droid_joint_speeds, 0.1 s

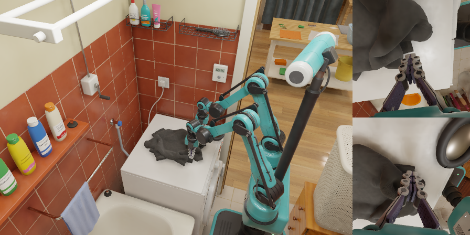R joints 16 28 142 0 90 75, 481 -304 73, 0 0 -100, -100 1 0, 0. L joints -30 34 137 0 90 -60, 480 -83 72, 0 0 -100, -100 0 0, 0. Torso joints 175. Camera 204 1028 1350, 25 -72 -64, -94 -33 1

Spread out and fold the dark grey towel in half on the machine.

[0.00, 0.00, 0.01, 0.00, 0.00, 0.00, 1.00, 0.00, 0.00, 0.00, 0.00, 0.00, 0.00, 1.00, 0.000]
